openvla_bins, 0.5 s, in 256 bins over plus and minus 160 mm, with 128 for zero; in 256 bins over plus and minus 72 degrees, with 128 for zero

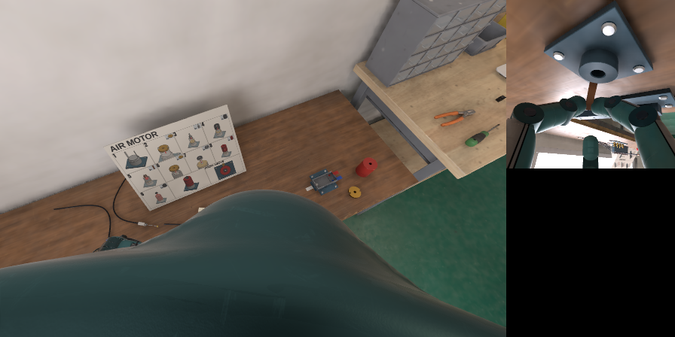R -480 393 701, -24 87 43, 78 44 -45, 30, tips 0 -14 152, 8 5 153, -39 23 153. Base. Camera 840, 0 -44 -90

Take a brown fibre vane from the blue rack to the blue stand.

129 125 130 128 128 128 25 128 128 128 128 128 128 128 128 128 128 128 128
